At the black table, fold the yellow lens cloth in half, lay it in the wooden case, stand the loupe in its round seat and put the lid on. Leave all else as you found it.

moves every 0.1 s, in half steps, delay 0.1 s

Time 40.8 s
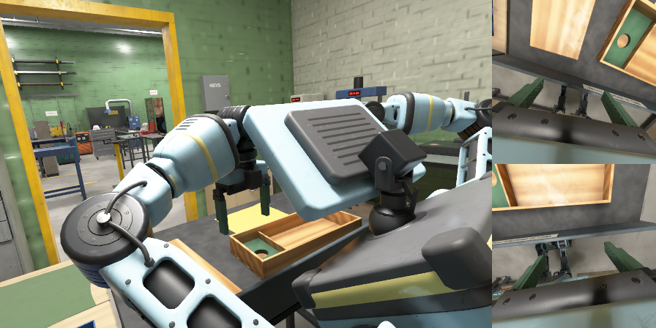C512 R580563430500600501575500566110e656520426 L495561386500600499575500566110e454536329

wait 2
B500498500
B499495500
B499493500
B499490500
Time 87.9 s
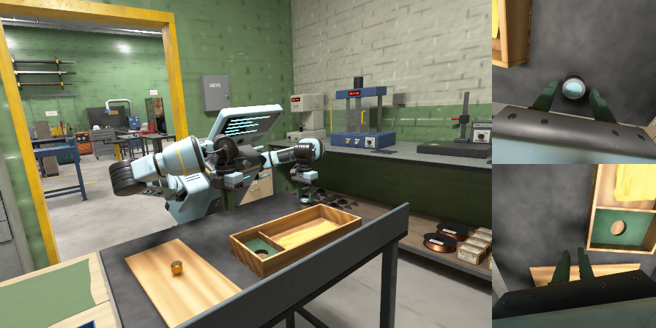C512 R480581458500600500575500434016e406544447 L558605527499600501443499582060e587559597

L500530500
L500510498500502500485
L500500500498500500500
L500500500
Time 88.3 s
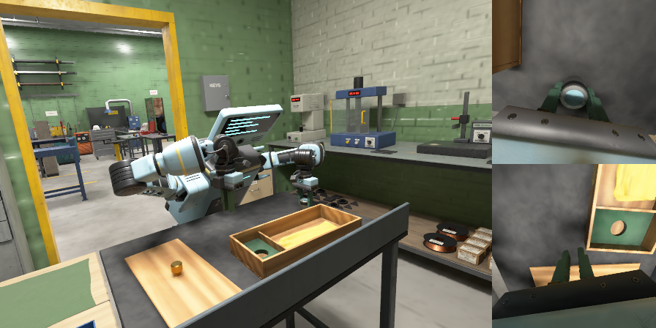C512 R480581458500600500575500434016e406544447 L558610527500600501444499583043e588562597

hold
hold
L500476500
L500448500
L500426500
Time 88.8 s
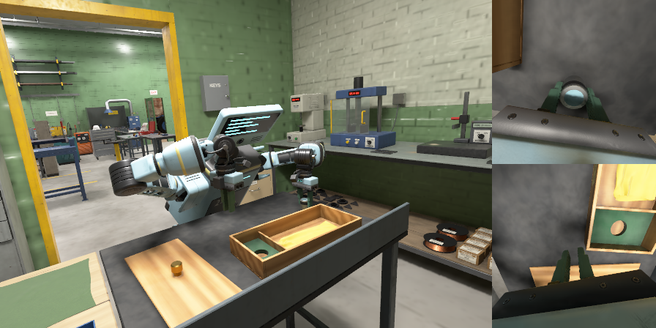C512 R480581458500600500575500434016e406544447 L558608527499600500443500582043e588562598

L500418500e489456498
L500426500e487454496
L500442500e489466496
L500472500e495488497
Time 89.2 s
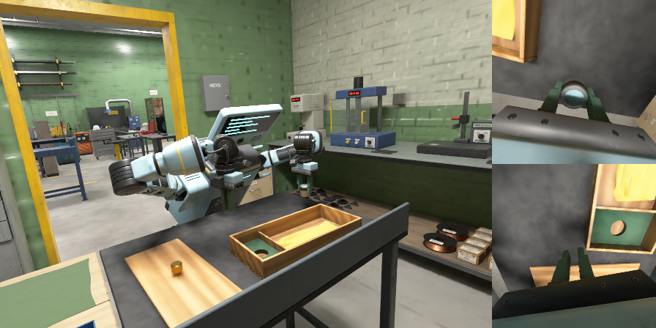C512 R480581458500600500575500434016e406544447 L558592527500600500443500582043e586553597

L500490500
L500500500
hold
hold
B500497495
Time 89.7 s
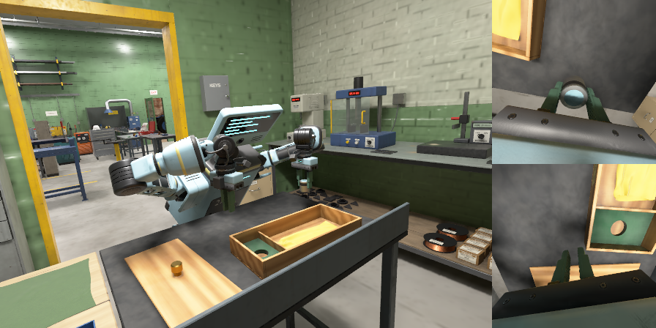C512 R480581458500600500575500434016e406544447 L558588527500600500443500582043e585551597

B500492487
B500486477
B500481467
B500476459
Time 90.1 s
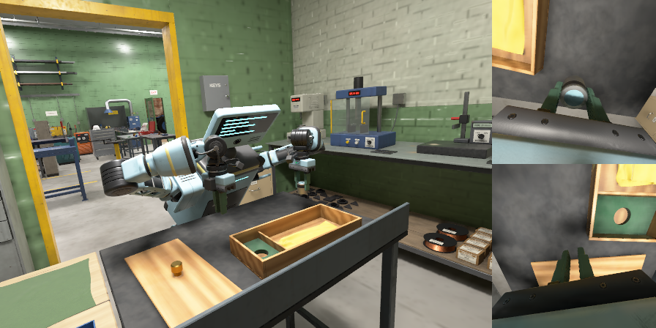C512 R471581454500600500572500431016e399544447 L552588519499600500447500585043e584552590

B500472453
B500468448
B500466443
B499465441
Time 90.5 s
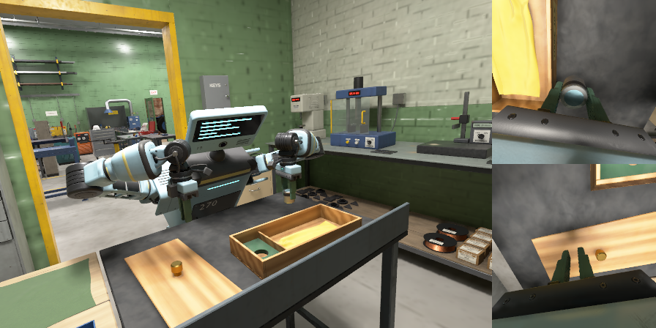C512 R447581444500600500563500422016e372544447 L536588499499600500458500591043e575551562

B499464439
B499464440
B500466442
B500468447
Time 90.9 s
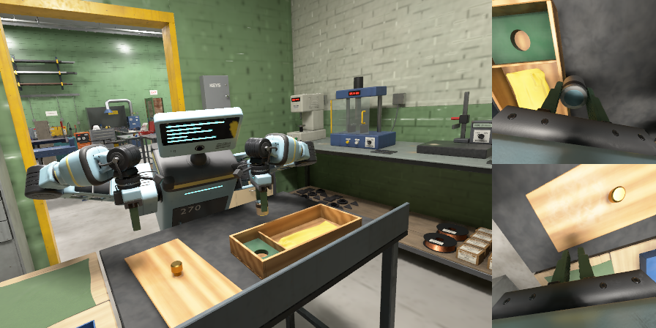C512 R406581435500600500546500411016e338544452 L504588470500600500478500597043e558551529

B500471452
B500475457
B500480465
B500485474
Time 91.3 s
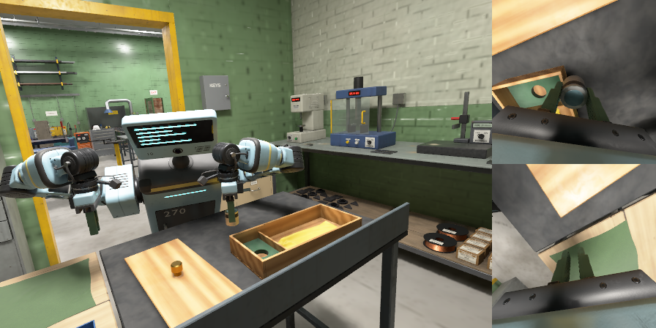C512 R380581434500600500534500406016e310544461 L482588456500600500490500600043e540551504

B500490484
B500496493
hold
L502500502
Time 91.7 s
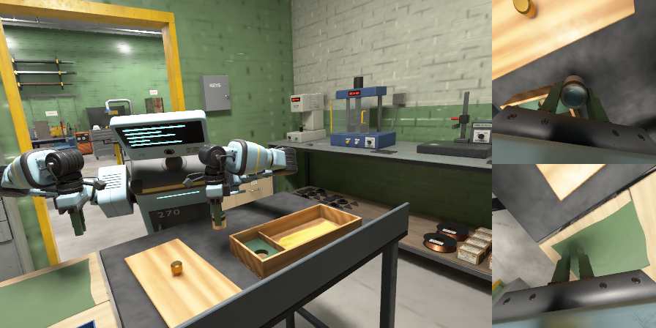C512 R369581435500600500529500404016e301544465 L472588451500600500496500600043e532551496

hold
hold
L526500487
L556500473
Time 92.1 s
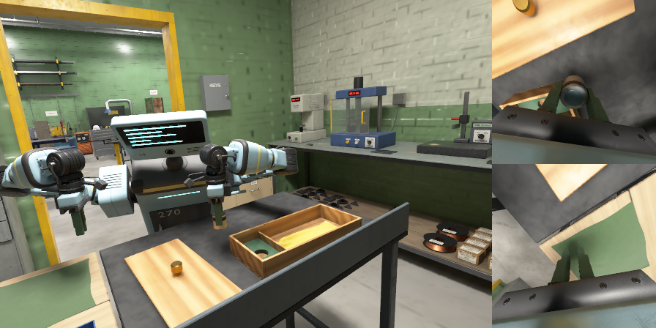C512 R369581435500600500529500404016e301544465 L472588451500600500496500600043e533551496

L578500460
L587498454
L591498453
L589502454e513506512
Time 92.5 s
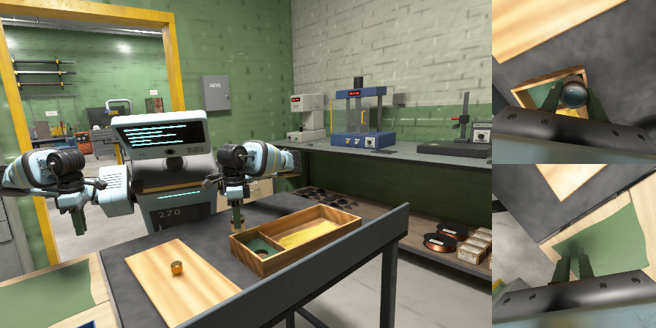C512 R369581435500600500529500404016e301544465 L489588443499600501496499600043e537554499

L574520461e510508508
L552536473
L526548487
L507548495
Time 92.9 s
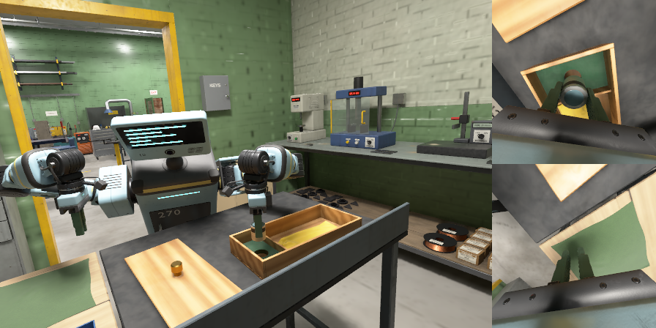C512 R369581435500600500529500404016e301544465 L503594435499600501496499600043e539557501

L500532500
hold
L500500500
hold
L500502500
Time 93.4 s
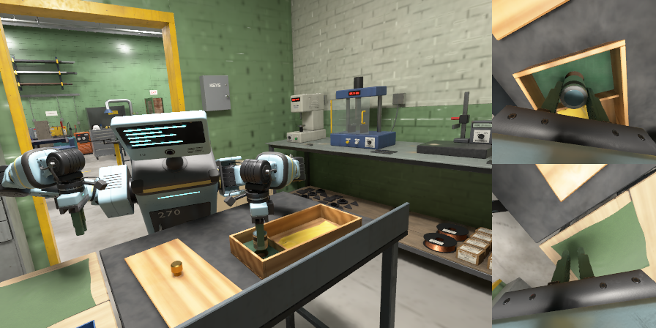C512 R369581435500600500529500404016e301544465 L504599435500600500496500600043e540561501

L498512500
L498524502
L500530502
L500528500
